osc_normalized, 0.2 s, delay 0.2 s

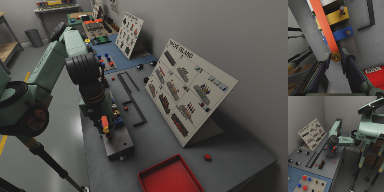R 465 -95 98, 1 0 -100, 94 -35 1, 29. Base. Camera 481 -460 517, 27 72 -64, 91 -40 -6

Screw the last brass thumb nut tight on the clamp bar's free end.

[0.000, 0.000, 0.000, 0.012, 0.001, -0.599, 0.55, 0.000, 0.000, 0.000]
